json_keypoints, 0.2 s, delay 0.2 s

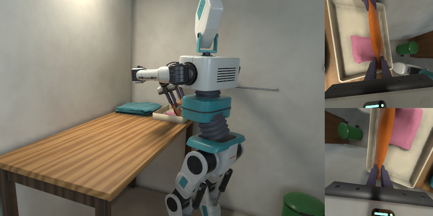R 503 -326 907, -30 -23 -93, 84 39 -37, 14. L 419 -143 906, -22 -39 -89, -84 -38 38, 16. Base. Camera -749 1109 1290, 70 -68 -23, -69 -72 4
{"right": {"points": [539.0, -298.1, 1018.5, 488.9, -332.4, 913.7, 517.3, -319.2, 901.2]}, "left": {"points": [445.9, -96.4, 1013.7, 404.3, -149.7, 913.1, 434.3, -136.1, 899.7]}, "base": [0.0, 0.0, 0.000]}

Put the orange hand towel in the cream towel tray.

{"right": {"points": [546.2, -294.3, 1011.2, 501.1, -326.0, 903.8, 523.9, -315.5, 894.5]}, "left": {"points": [453.5, -94.4, 1007.9, 417.2, -144.5, 904.0, 441.5, -133.3, 894.1]}}
